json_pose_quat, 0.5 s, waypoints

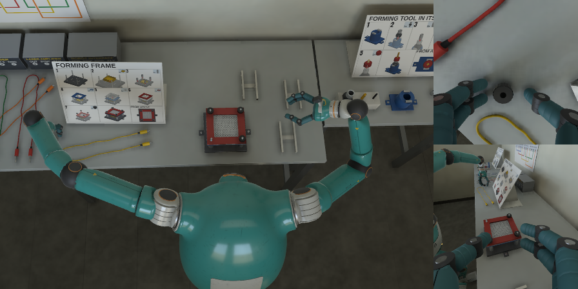R 399 -217 322, 23 86 -45, 97 -24 4, 40, tips 0 -29 146, 12 28 146, -12 28 146. L 403 719 17, 0 -1 -100, 81 -59 1, 50, tips 0 34 145, 12 -33 146, -12 -33 146. Base. Camera -236 134 1784, 32 -5 -94, -4 -100 4
{"right": {"position": [0.399, -0.217, 0.322], "rotation": [0.309, -0.663, -0.535, -0.423], "gripper": 0.040, "thumb": [0.000, -0.029, 0.146], "index": [0.012, 0.028, 0.146], "middle": [-0.012, 0.028, 0.146]}, "left": {"position": [0.403, 0.719, 0.017], "rotation": [0.004, 0.892, 0.452, -0.002], "gripper": 0.050, "thumb": [0.000, 0.034, 0.145], "index": [0.012, -0.033, 0.146], "middle": [-0.012, -0.033, 0.146]}, "base": [0.000, 0.000, 0.000]}

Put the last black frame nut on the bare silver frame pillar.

{"right": {"position": [0.399, -0.217, 0.321]}, "left": {"gripper": 0.036, "thumb": [0.000, 0.026, 0.145], "index": [0.012, -0.025, 0.147], "middle": [-0.012, -0.027, 0.146]}}
